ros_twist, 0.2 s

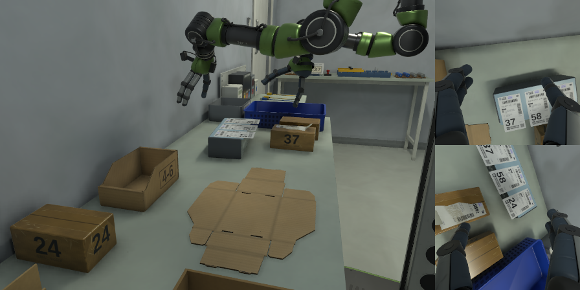R 426 -104 185, 50 38 -78, 86 -11 50, 126, tips 0 -75 145, 12 74 147, -12 74 147. L 639 158 190, 34 0 -94, 0 -100 0, 118, tips 0 68 146, 12 -67 146, -12 -68 146. Base. Camera 42 1091 374, 46 -84 -30, -88 -48 -1

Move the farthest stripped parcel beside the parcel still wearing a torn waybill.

right_twist: {linear: {x: 0.002, y: 0.001, z: -0.001}, angular: {x: 0.00, y: 0.00, z: 0.00}}
right_gripper: {position: 0.126}
right_thumb: {thumb_x: 0.000, thumb_y: 0.000, thumb_z: 0.000}
right_index: {index_x: 0.000, index_y: 0.000, index_z: 0.000}
right_middle: {middle_x: 0.000, middle_y: 0.000, middle_z: 0.000}
left_twist: {linear: {x: 0.002, y: 0.001, z: -0.001}, angular: {x: 0.00, y: 0.00, z: 0.00}}
left_gripper: {position: 0.118}
left_thumb: {thumb_x: 0.000, thumb_y: 0.000, thumb_z: 0.000}
left_index: {index_x: 0.000, index_y: 0.000, index_z: 0.000}
left_middle: {middle_x: 0.000, middle_y: 0.000, middle_z: 0.000}
cmd_vel: {linear: {x: -0.062, y: 0.307}, angular: {z: 0.16}}
